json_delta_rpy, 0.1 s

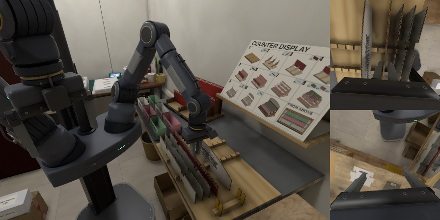R 407 -181 378, 0 0 -100, 0 100 0, 110. L 483 222 94, -1 0 -100, -44 -90 0, 15. Base. Camera 759 -250 585, -60 64 -47, 74 67 -4

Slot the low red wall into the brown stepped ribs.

{"left": {"position": {"x": -0.2, "y": -0.3, "z": -3.9}}}
